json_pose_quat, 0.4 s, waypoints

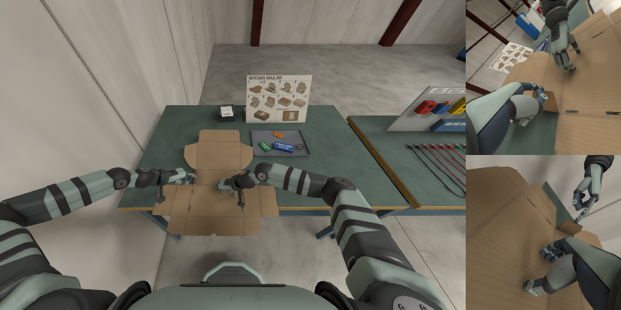R 465 36 875, 7 -1 -100, 32 95 1, 55, tips 12 5 105, 18 72 105, 3 74 105, -10 75 102. L 480 218 938, 9 -10 -99, -68 72 -13, 0, tips 28 -66 79, 24 -93 102, 5 -34 54, -8 -31 50. Base. Head 0 50. Camera 128 2 1559, 64 0 -77, 0 -100 0
{"right": {"position": [0.465, 0.036, 0.875], "rotation": [0.035, 0.162, 0.986, -0.001], "gripper": 0.055, "thumb": [0.012, 0.005, 0.105], "index": [0.018, 0.072, 0.105], "middle": [0.003, 0.074, 0.105], "ring": [-0.010, 0.075, 0.102]}, "left": {"position": [0.480, 0.218, 0.938], "rotation": [0.023, -0.367, 0.928, -0.062], "gripper": 0.000, "thumb": [0.028, -0.066, 0.079], "index": [0.024, -0.093, 0.102], "middle": [0.005, -0.034, 0.054], "ring": [-0.008, -0.031, 0.050]}, "base": [0.000, 0.000, 0.000], "head": [0.002, 0.873]}

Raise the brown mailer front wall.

{"right": {"position": [0.463, 0.033, 0.862], "rotation": [0.034, 0.162, 0.986, -0.003], "gripper": 0.056, "thumb": [0.013, 0.005, 0.105], "index": [0.018, 0.074, 0.105]}, "left": {"position": [0.420, 0.214, 0.931], "rotation": [0.044, -0.336, 0.931, -0.133], "thumb": [0.027, -0.067, 0.079], "index": [0.024, -0.092, 0.102], "middle": [0.004, -0.034, 0.054]}, "head": [0.000, 0.872]}
